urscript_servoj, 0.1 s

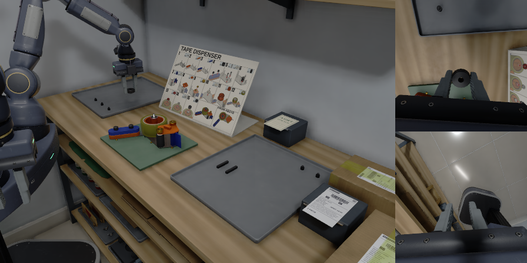R joints -67 17 -104 103 0 69 34, 336 -399 231, 0 0 -100, -94 -34 0, 30. L joints 19 14 -6 103 -21 56 107, 388 405 130, 0 0 -100, 85 52 0, 32. Torso joints 480. Base. Camera 664 -846 607, 0 88 -47, 100 0 0
servoj([-1.1701, 0.2919, -1.8172, 1.7989, 0.0037, 1.2008, 0.5950]) # right
rq_move(186) # right
servoj([0.3360, 0.2428, -0.1059, 1.8058, -0.3579, 0.9699, 1.8648]) # left
rq_move(180) # left
set_torso([0.480])
set_base([0.000, 0.000, 0.0000])

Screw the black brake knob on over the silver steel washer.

servoj([-1.1679, 0.2908, -1.8151, 1.8007, 0.0032, 1.1985, 0.5951]) # right
servoj([0.2687, 0.3015, -0.0202, 1.7738, -0.3875, 1.0006, 2.1250]) # left
rq_move(194) # left
set_torso([0.481])
set_base([0.000, 0.000, -0.0003])
